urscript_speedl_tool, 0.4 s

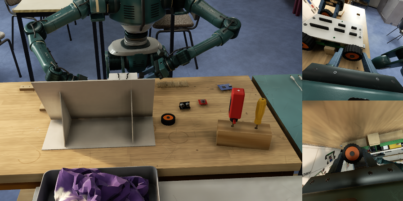R -222 789 1295, 88 47 4, -5 0 100, 56. L -38 790 1451, -88 46 -5, -6 0 100, 56. Base. Camera 844, 0 54 84, 100 0 0

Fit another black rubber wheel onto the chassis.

speedl(in_tool([0.000, 0.000, 0.000, 0.00, 0.00, 0.00]), a=5) # right
rq_move(147) # right
speedl(in_tool([0.006, 0.000, 0.011, 0.00, 0.00, 0.00]), a=5) # left
rq_move(147) # left
set_base([0.000, 0.000, 0.000])
